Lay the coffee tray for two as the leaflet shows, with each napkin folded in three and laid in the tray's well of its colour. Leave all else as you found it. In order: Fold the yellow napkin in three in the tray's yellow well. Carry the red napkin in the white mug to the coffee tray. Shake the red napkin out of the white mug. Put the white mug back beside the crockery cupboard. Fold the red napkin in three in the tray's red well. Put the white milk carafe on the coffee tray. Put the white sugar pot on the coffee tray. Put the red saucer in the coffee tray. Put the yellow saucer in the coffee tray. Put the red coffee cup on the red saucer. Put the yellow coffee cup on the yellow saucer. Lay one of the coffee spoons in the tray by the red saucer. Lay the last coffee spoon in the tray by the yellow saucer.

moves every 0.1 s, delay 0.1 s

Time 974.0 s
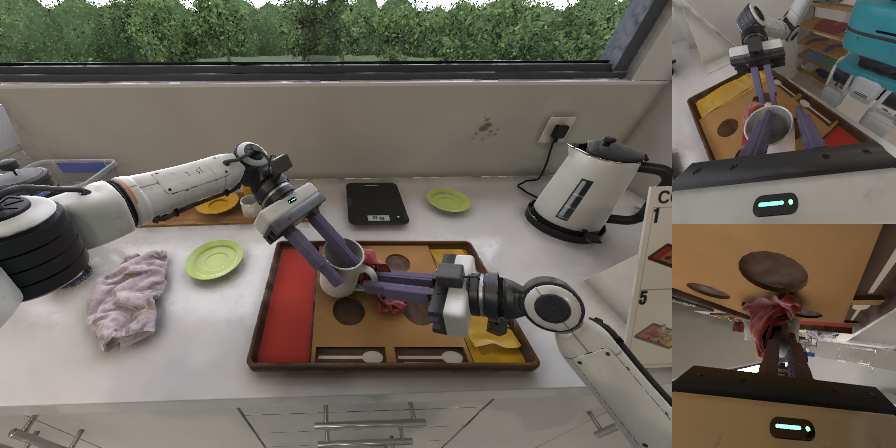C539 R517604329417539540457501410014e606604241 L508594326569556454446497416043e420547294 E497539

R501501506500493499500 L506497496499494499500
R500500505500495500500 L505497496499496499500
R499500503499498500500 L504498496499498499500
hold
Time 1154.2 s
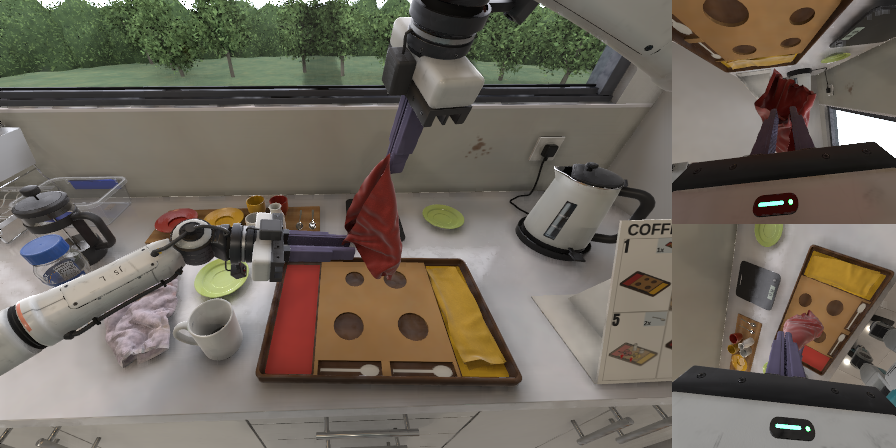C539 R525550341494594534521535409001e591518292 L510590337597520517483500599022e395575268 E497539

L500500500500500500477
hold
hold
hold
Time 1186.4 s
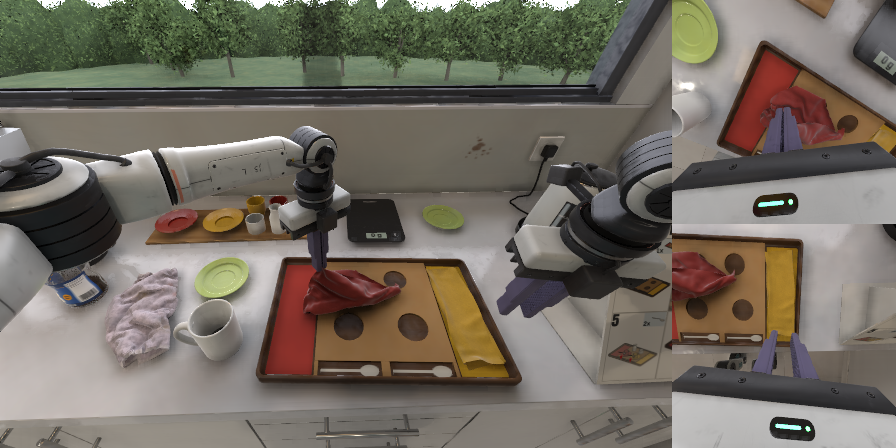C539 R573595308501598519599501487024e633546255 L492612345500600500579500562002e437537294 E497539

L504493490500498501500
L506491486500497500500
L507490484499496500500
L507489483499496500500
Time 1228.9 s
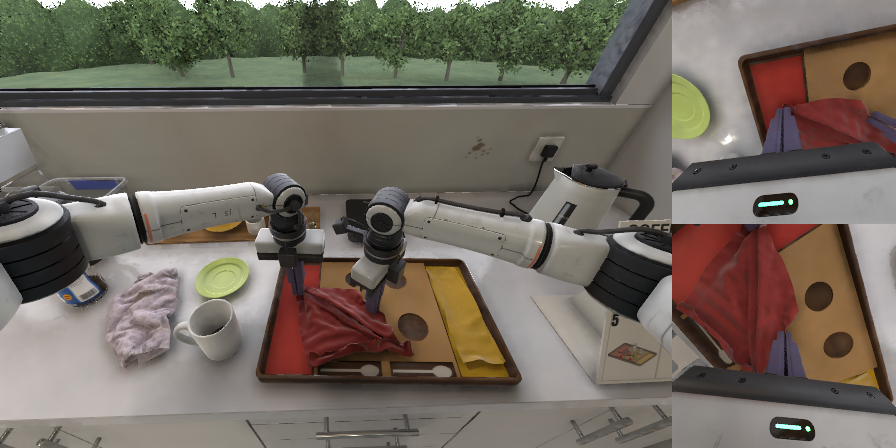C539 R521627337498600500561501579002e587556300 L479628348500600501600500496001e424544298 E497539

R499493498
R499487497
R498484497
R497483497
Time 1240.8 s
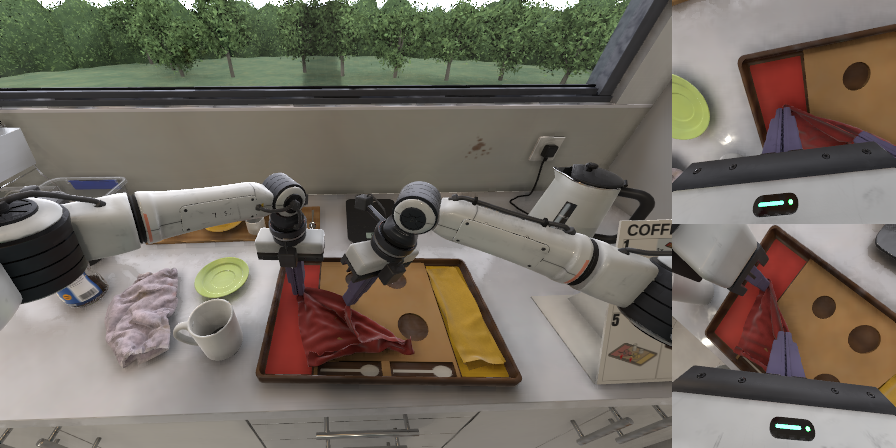C539 R508617336466594508583526549001e595560294 L479627348501600501600499496001e424543298 E497539

R503496512498505497500
R503496514498506497500
R504496514498507497500
R504495514498507497500
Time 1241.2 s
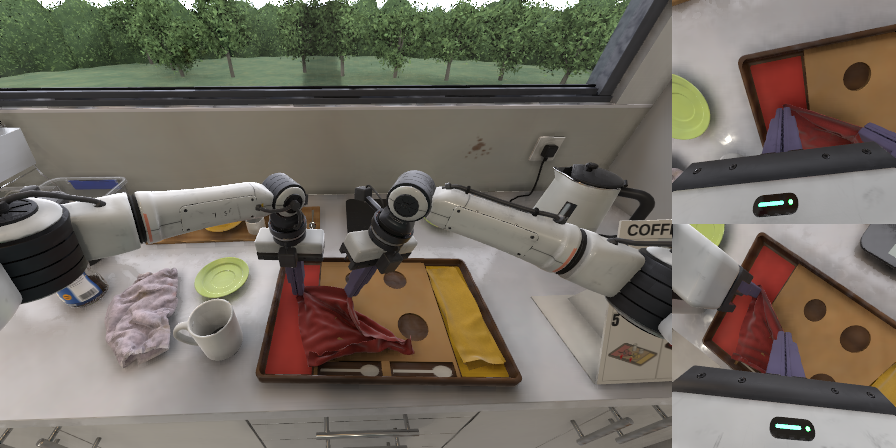C539 R510618335470595507588524542001e593561291 L480631342500600501600500496001e425547292 E497539

R504496513498506497500
R502497510499504498500
R502498506499503498500
R501499503
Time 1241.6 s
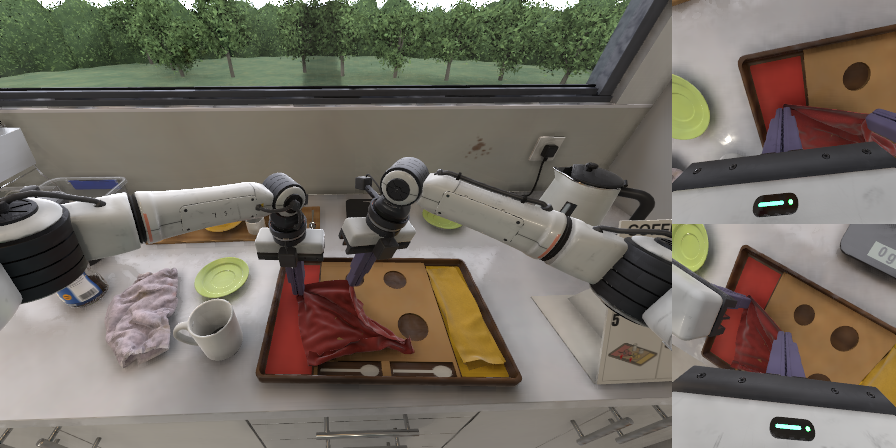C539 R511617340474596507591522534001e589560293 L480631342501600501600499496001e425547292 E497539

hold
hold
hold
R501501500
R502504500
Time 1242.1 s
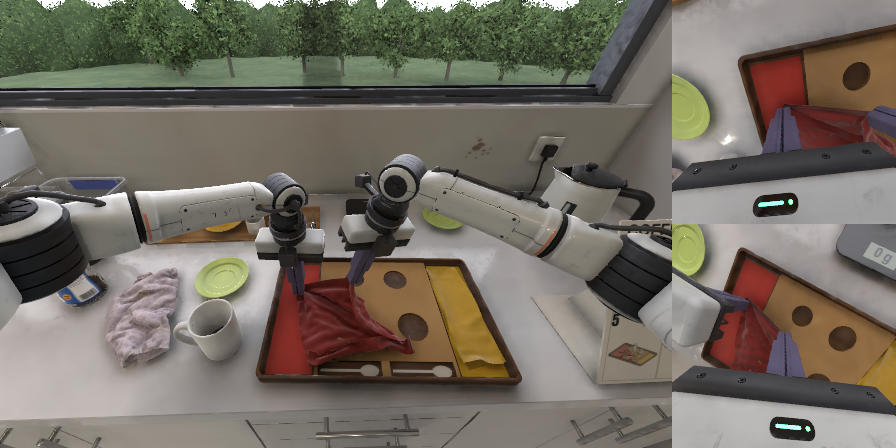C539 R510614346475597507592522533001e588556299 L479627348501600501600499496001e424543298 E497539

R502507500
R503509500
R504511500
R504512500501501500500
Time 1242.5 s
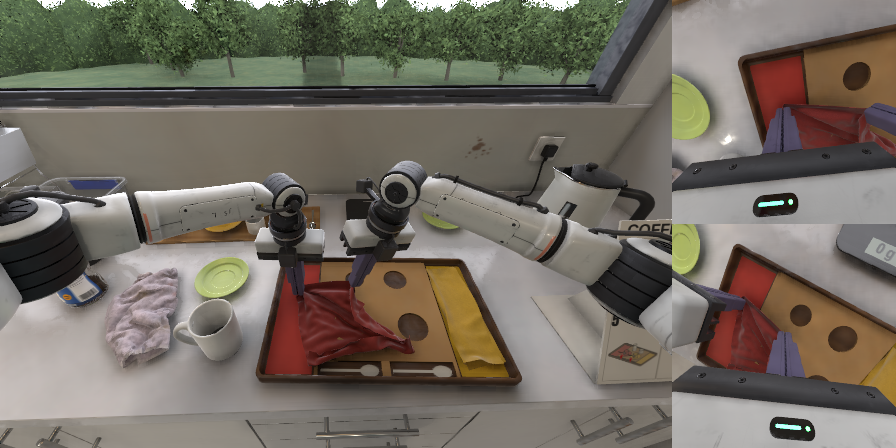C539 R512621341475597507592522533001e590561293 L480631342501600501600500496001e425547292 E497539

R503512500e504502498
R503511500
R503507500
R502505500
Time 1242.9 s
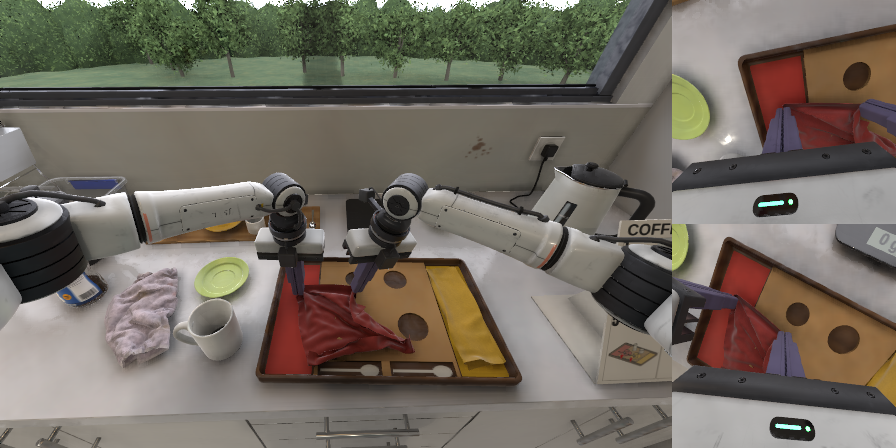C539 R513622346475596508592521532001e590559297 L479627348501600501600499496001e424543298 E497539

hold
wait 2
R500500500500500500521
hold
hold
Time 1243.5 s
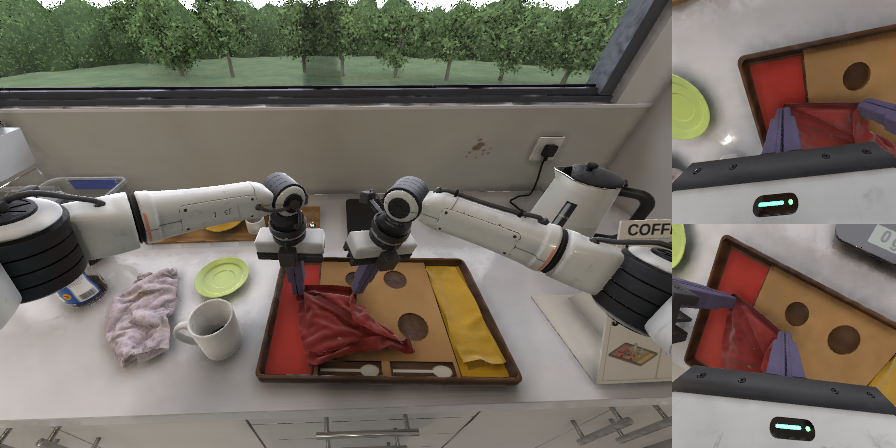C539 R513623346475596508592522532001e590560297 L479627348501600501600499496001e424543298 E497539

hold
hold
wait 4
R500499500500500500505 L500500500500500498500
L500500500499500495500
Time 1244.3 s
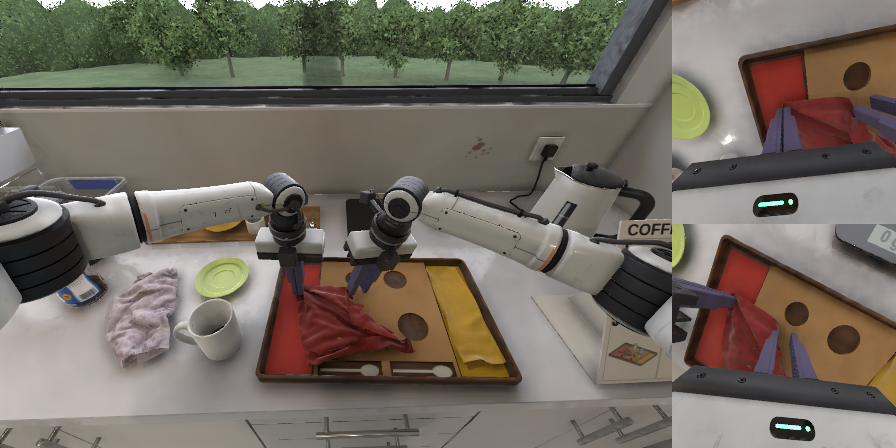C539 R514626341475596508592521532021e591563292 L480631342501600501600499496001e424547292 E497539

R501498500 L500500500499499491500
R501495499 L501500500499499488500
R502490499500500500497 L501500499499500487500
R504487497500500499500 L501500500499500487500
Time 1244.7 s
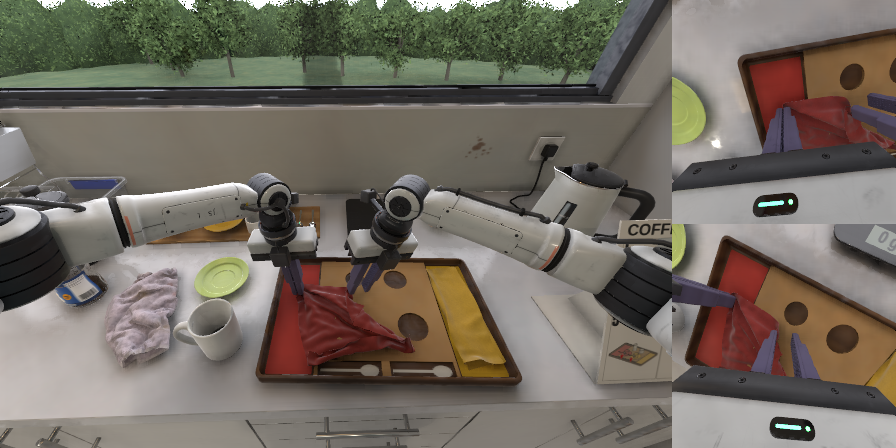C539 R514624340475596508592521532026e592562292 L480631342515599500599485497001e416550289 E497539

R504491493499500496500 L501500500499500490500
R504498488498500493500 L501500500499500494500
R504504484498500491500
R504506484498501490500
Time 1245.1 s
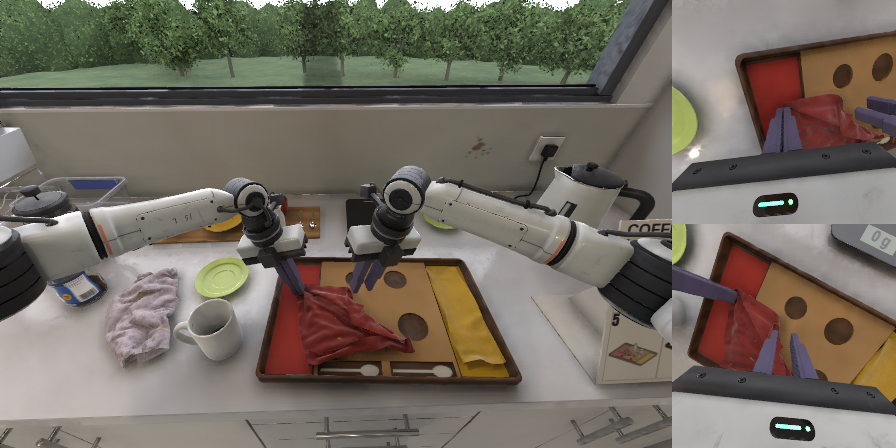C539 R515618342482598506594515532024e590557298 L480627348527596498596473496001e412549293 E497539

R503505487498501492500
R502504491498500495500
hold
hold
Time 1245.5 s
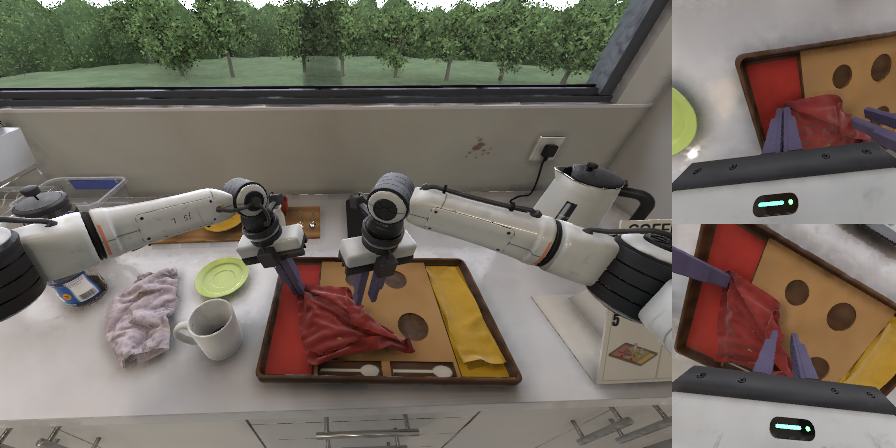C539 R516620337492600504595506531024e587556299 L480627348527596498596473496001e412549293 E497539

hold
hold
R500501499500500500503
R500503499
R499505500
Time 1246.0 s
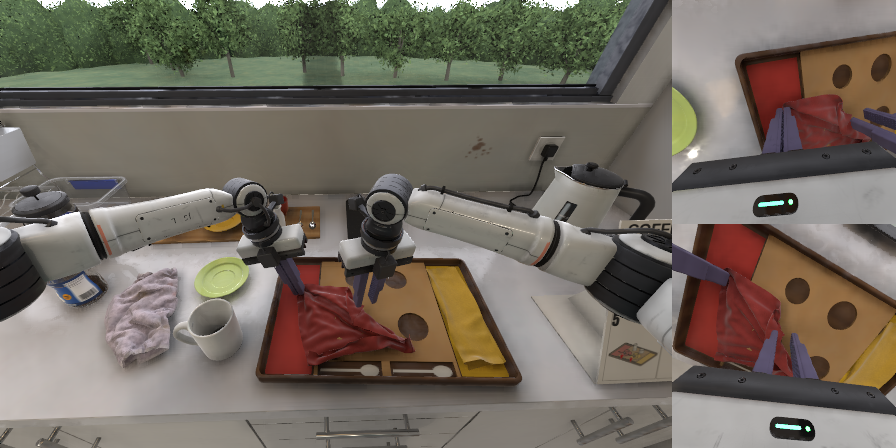C539 R517624331492600504595506531027e588560294 L480631342527596498596473497001e413552287 E497539

R499507500500500500495
R499509500
R499509500
R498508500
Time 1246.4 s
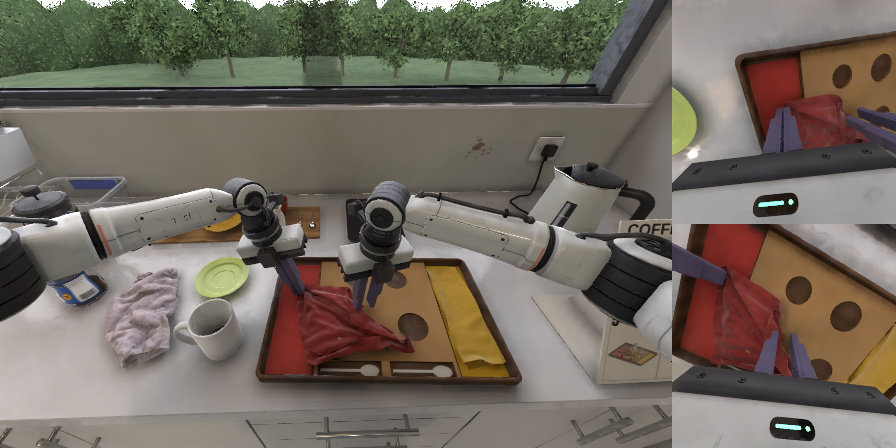C539 R517628331492600504595506531022e588562293 L480631342527596498596473497001e413552287 E497539

R498508499
R499506499
R500503500
R500501500
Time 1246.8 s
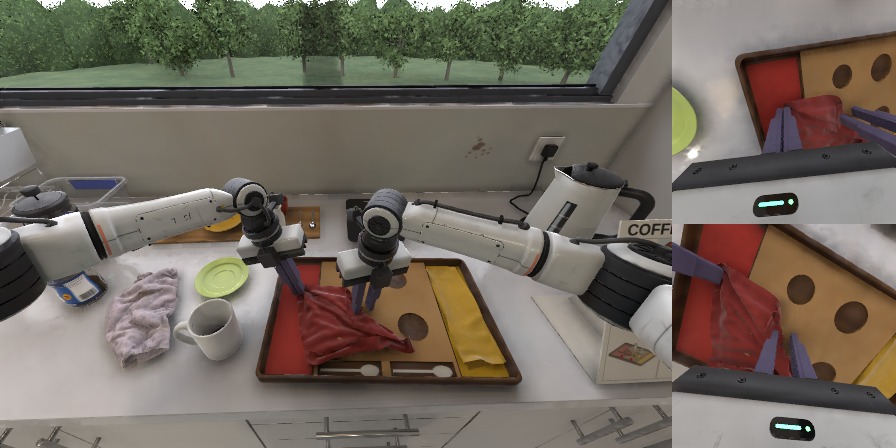C539 R516630331492600504595506531022e587563293 L480630342527596498596473497001e413552287 E497539

hold
hold
R500500501500500500478
hold
R499500500
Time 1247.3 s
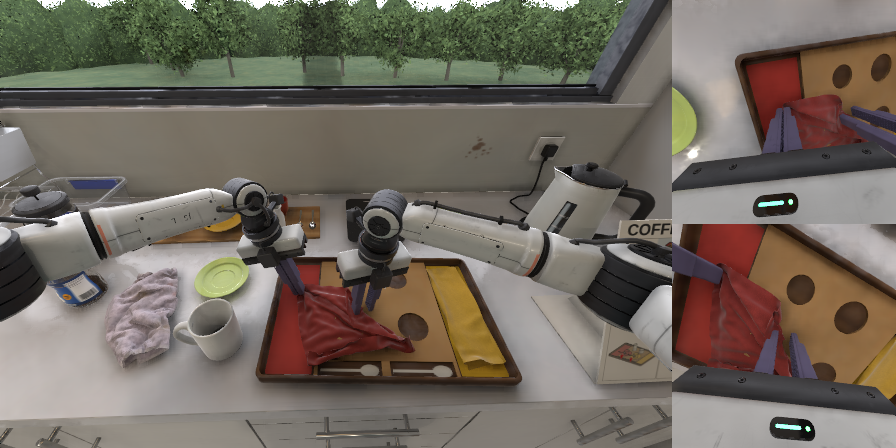C539 R515627337492600504595506531022e586560299 L480627348527596498596473496001e412549293 E497539

hold
hold
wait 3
R502498501
R503496503
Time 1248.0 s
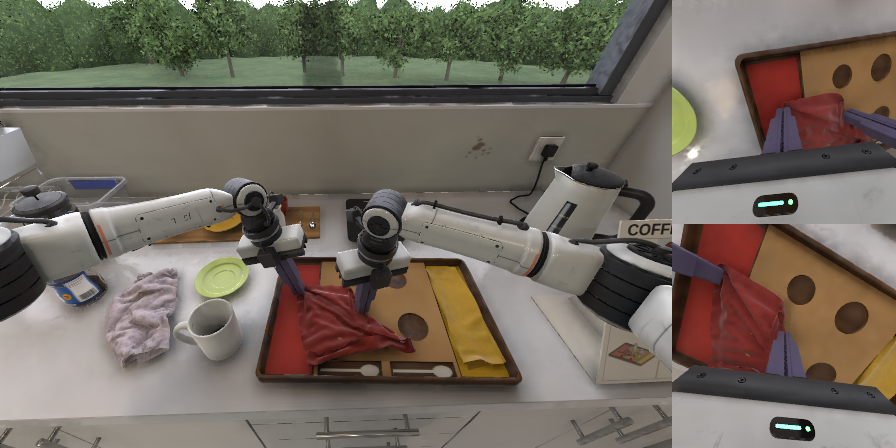C539 R515627337492600504595506531002e586559299 L480627348527596498596473496001e412549293 E497539

R506492506
R508489507
R509488507
R508489507
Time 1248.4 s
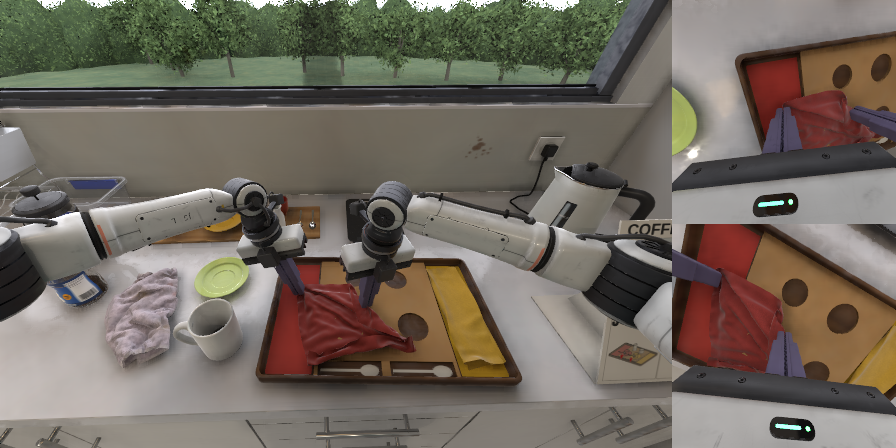C539 R519626334492600504595506531002e589561293 L480631342527596498596473497001e413552287 E497539

R506491506
R504494504
R502497502
hold
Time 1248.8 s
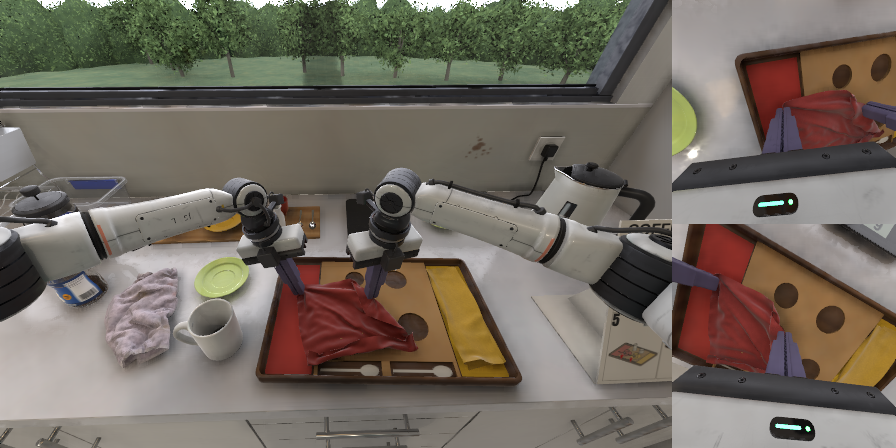C539 R521623336492600504595506531002e590559293 L480630342527596498596473497001e413552287 E497539

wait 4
R501500500
R502500500500501500500
R503501501
R504501502500501500500
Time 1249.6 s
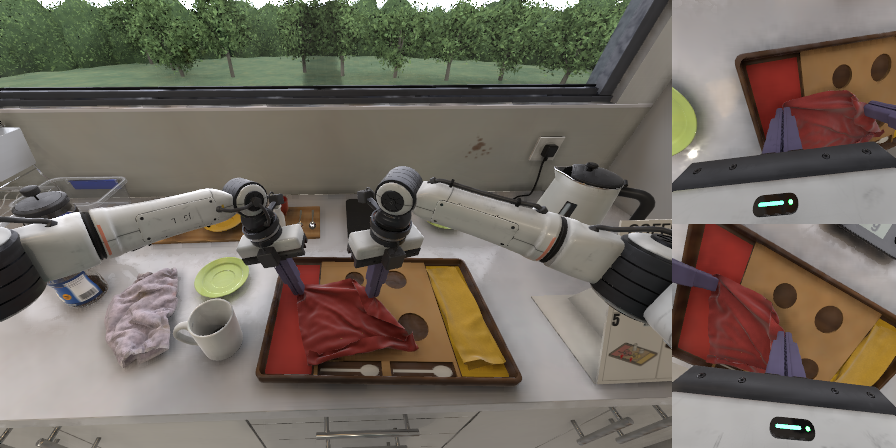C539 R522623336492600504595506531002e590559293 L480631342527596498596473497001e413552287 E497539

R505500503500501501500e504496499
R505500503500501501500
R505500503500501501500
R505500502
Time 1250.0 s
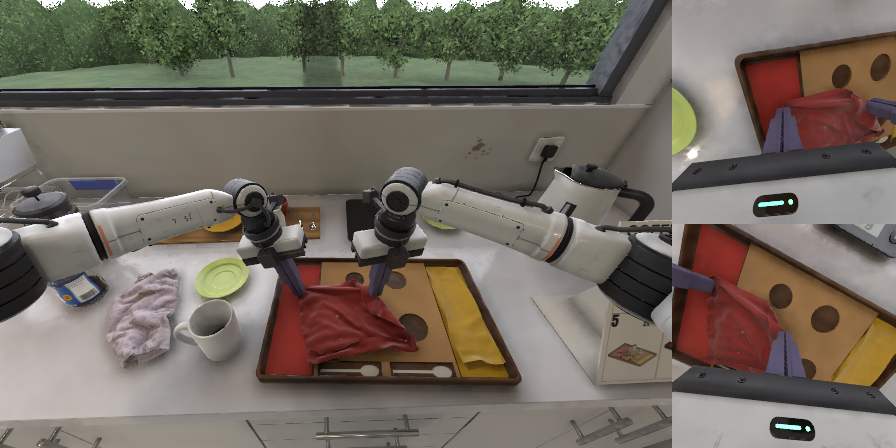C539 R523623337491599504595508529002e592559293 L481631342527596498596473497001e413552287 E497539

R505500502499502500500 L499500500
R506500502
R506500502500502501500
R507500503
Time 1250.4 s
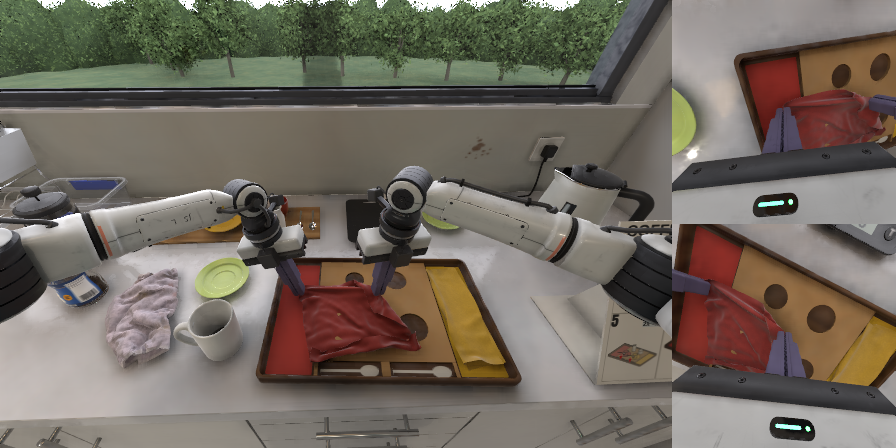C539 R524620344490599504596509527002e592556297 L480628348527596498596473496001e412549293 E497539

R507501503500501500500
R507501503499501500500
R507500502499502500500
R507500502
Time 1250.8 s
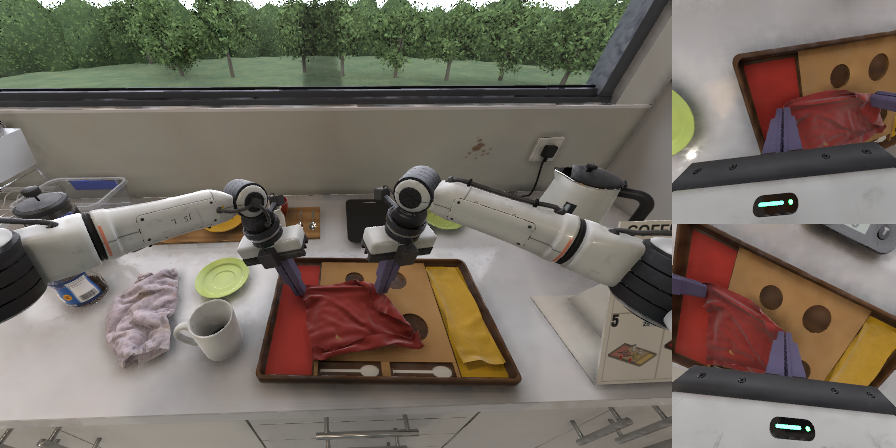C539 R526620345488599503596511526002e594556296 L480628348528596498596472496001e412549293 E497539

R499500499500499499500 L500500500500500500500
hold
hold
hold
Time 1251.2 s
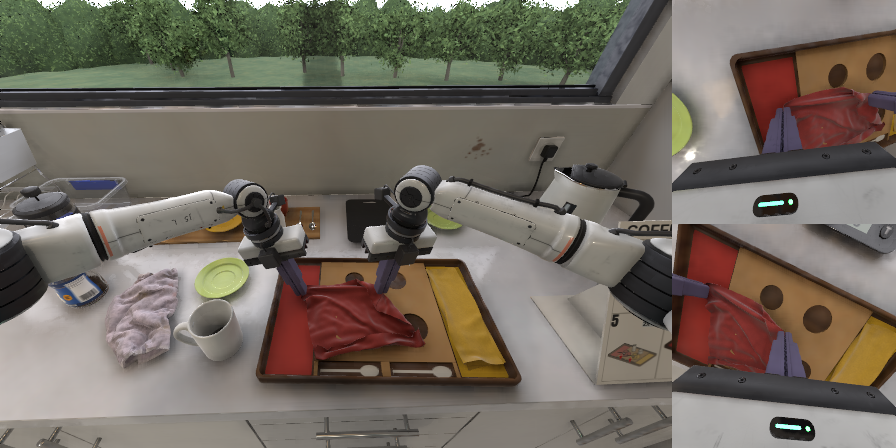C539 R526620345488599503596511526002e593556297 L481627348529596498596471496001e412549293 E497539

hold
hold
R502500500501501498509
hold
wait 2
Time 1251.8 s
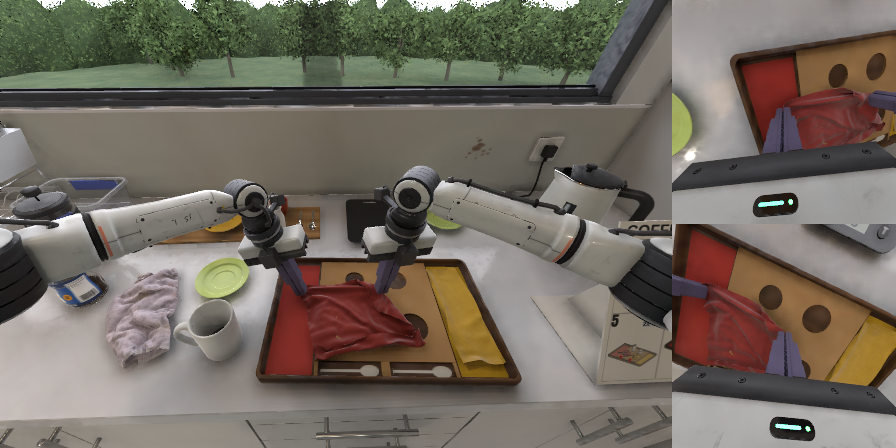C539 R527624339489599504596510526002e594559291 L482631342529596498596471496001e413552287 E497539

hold
R502499500500500499509
hold
R501500500500500500509
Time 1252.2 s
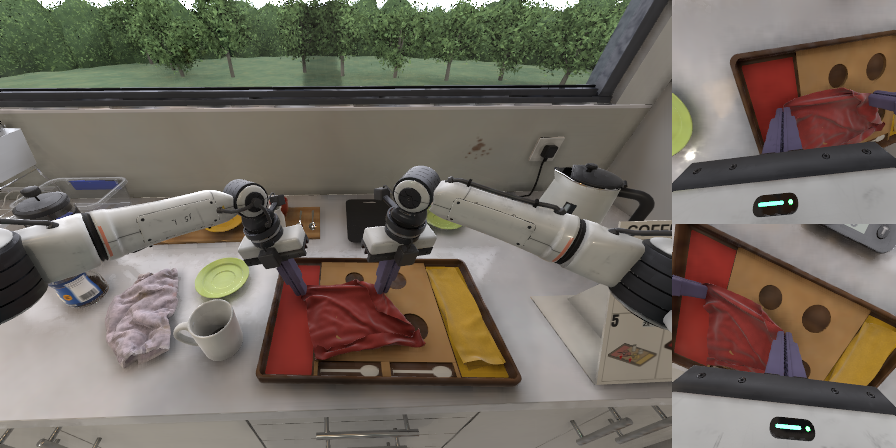C539 R527623339489599504596510526002e594559291 L482631342529596498596471496001e413552287 E497539

hold
hold
hold
R503500500
R504500499
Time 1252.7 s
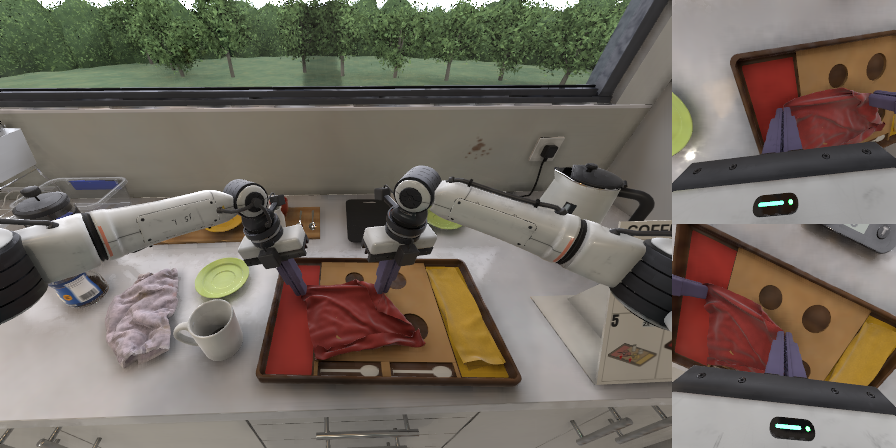C539 R527624339488599504596510526003e594559291 L482631342529596498596471496001e413552287 E497539

R504500499
R504500500500500499509
R504500500
R505500500
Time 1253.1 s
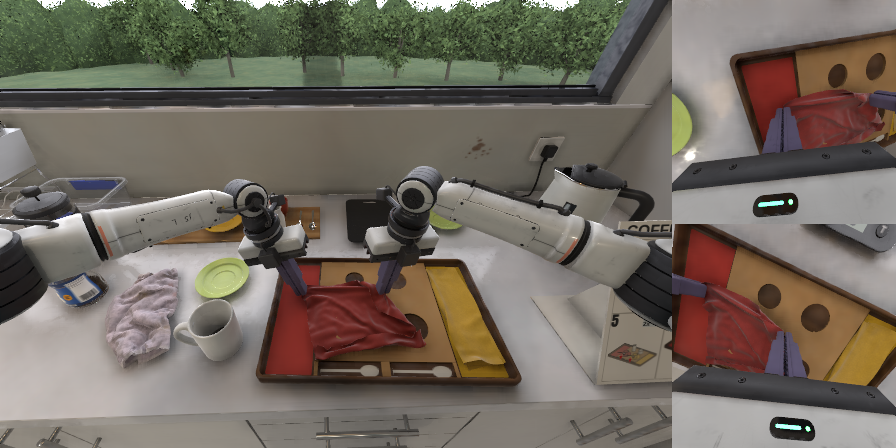C539 R527620345488599504596510526003e594556296 L481627348529596498596471496001e412549293 E497539

R504500500500501499509
hold
hold
hold
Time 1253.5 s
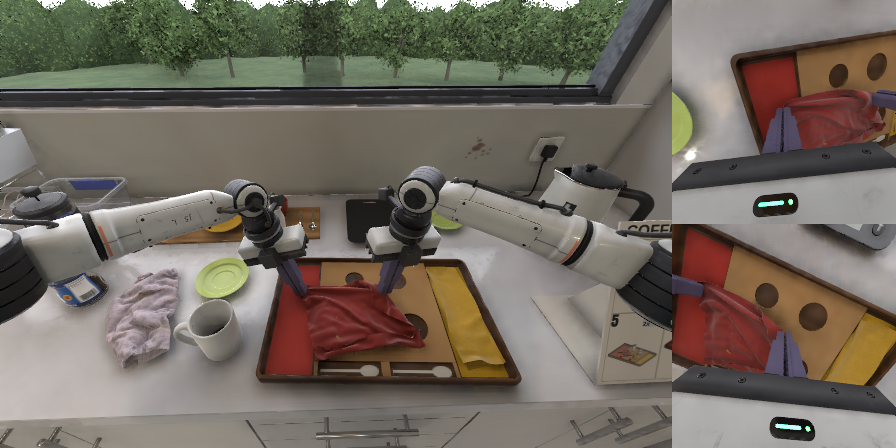C539 R528620345489599504596510525003e595556296 L481628348529596498596471496001e412549293 E497539

R501499500
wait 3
R501500500
R502500500
R503500500
R504500500
R504500500
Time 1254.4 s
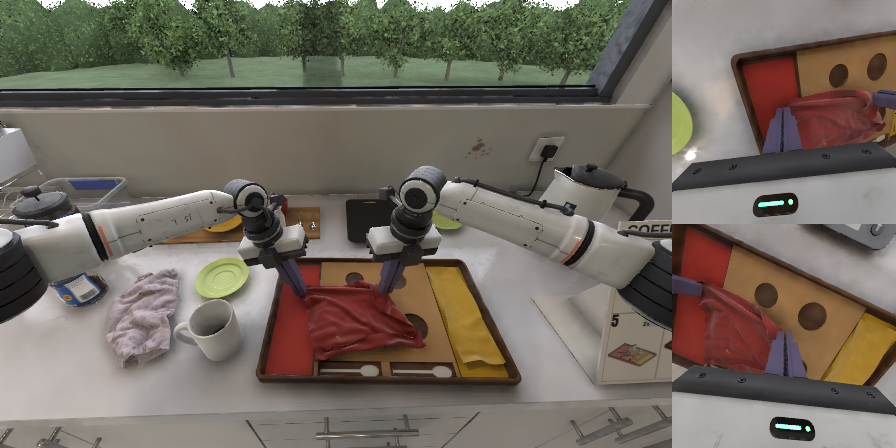C539 R530624339489599504596510525003e596559290 L482631342529596498596471496001e413552287 E497539

R503500500
R501499500500499500497
hold
R500500500
